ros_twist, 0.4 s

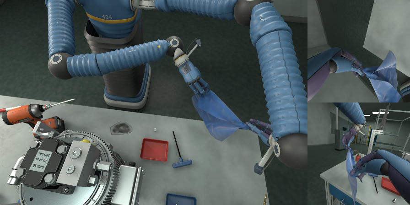R 529 564 217, 19 68 -71, 93 11 36, 0, tips 11 41 142, 23 35 139, 7 51 146, -11 42 137. L 699 717 249, -64 -37 -67, 6 -90 44, 0, tips 6 -38 142, 18 -45 143, 7 -50 147, -10 -42 138. Camera 955 380 837, -46 -5 -88, -13 99 1

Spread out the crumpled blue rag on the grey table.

right_twist: {linear: {x: -0.001, y: 0.000, z: -0.002}, angular: {x: 0.00, y: 0.00, z: 0.00}}
right_gripper: {position: 0.001}
right_thumb: {thumb_x: 0.000, thumb_y: 0.000, thumb_z: 0.000}
right_index: {index_x: 0.000, index_y: 0.000, index_z: 0.000}
right_middle: {middle_x: 0.000, middle_y: 0.000, middle_z: 0.000}
right_ring: {ring_x: 0.000, ring_y: 0.000, ring_z: 0.000}
left_twist: {linear: {x: -0.046, y: 0.031, z: -0.002}, angular: {x: 0.14, y: -0.18, z: -0.14}}
left_gripper: {position: 0.000}
left_thumb: {thumb_x: 0.000, thumb_y: 0.000, thumb_z: 0.000}
left_index: {index_x: 0.000, index_y: 0.000, index_z: 0.000}
left_middle: {middle_x: 0.000, middle_y: 0.000, middle_z: 0.000}
left_ring: {ring_x: 0.000, ring_y: 0.000, ring_z: 0.000}
